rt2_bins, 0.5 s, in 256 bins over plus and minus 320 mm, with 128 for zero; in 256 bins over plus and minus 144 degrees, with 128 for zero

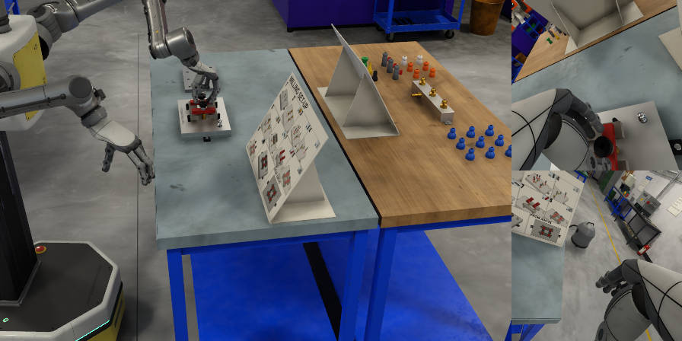R 502 -449 212, 0 0 -100, 94 -34 0, 104, tips 9 -10 133, 25 112 135, 6 113 135, -11 113 131. L 629 184 101, -16 -13 -98, -81 -56 20, 37, tips 14 -24 134, 25 -77 135, 6 -77 135, -11 -43 71. Base. Camera 843 -1718 1035, -1 84 -54, 100 2 0

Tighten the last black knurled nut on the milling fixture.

0 128 128 128 128 128 128 0 128 128 128 128 128 128 128 128 128 128 128 128 127 128 125 128 128 172 165 128 128 128 128 128 128 128 128 128 128 128 128 128 128 128
